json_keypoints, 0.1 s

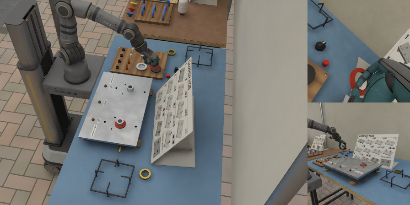R 472 -11 112, -3 1 -100, 98 -20 -4, 0, tips 15 29 90, 16 45 92, 5 37 54. Base. Camera 657 -1205 1229, -9 65 -76, 99 17 3
{"arm": {"points": [475.6, -12.2, 231.9, 461.7, -8.7, 112.3, 481.3, -12.7, 111.6], "thumb": [15.1, 29.1, 90.2], "index": [15.6, 45.5, 91.5], "middle": [5.4, 37.4, 53.7]}, "base": [0.0, 0.0, 0.000]}

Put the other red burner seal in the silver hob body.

{"arm": {"points": [442.6, -52.3, 229.7, 427.0, -47.5, 110.4, 447.0, -51.4, 109.4], "thumb": [14.8, 32.5, 89.3], "index": [16.1, 41.7, 89.1]}}
